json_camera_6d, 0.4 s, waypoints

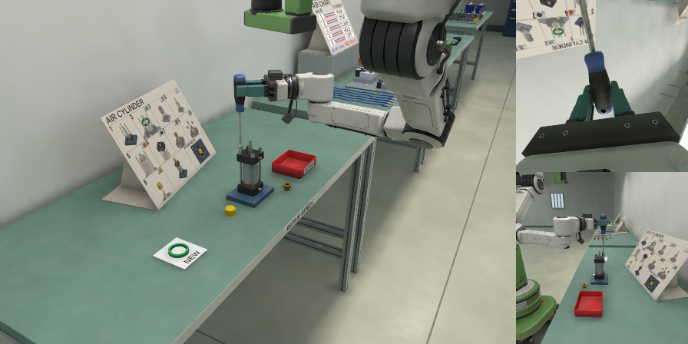R -49 -225 1218, -99 6 -15, 16 45 -88, 33. Base. Camera 684, 1 -89 -45
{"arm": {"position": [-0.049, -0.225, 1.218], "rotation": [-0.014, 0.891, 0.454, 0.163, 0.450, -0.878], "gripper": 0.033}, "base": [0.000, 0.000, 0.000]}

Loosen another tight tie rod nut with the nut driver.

{"arm": {"position": [-0.049, -0.226, 1.218], "rotation": [-0.008, 0.889, 0.458, 0.419, 0.419, -0.806], "gripper": 0.001}, "base": [0.000, 0.000, 0.000]}
